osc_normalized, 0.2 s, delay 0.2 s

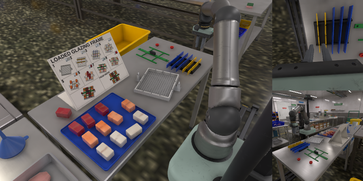R 374 -546 182, 0 0 -100, 100 1 0, 22. Base. Camera -8 547 749, 48 -58 -65, -78 -63 -1

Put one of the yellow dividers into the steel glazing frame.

[-0.002, -0.007, -0.113, 0.000, 0.000, 0.000, 0.60, 0.000, 0.000, 0.000]
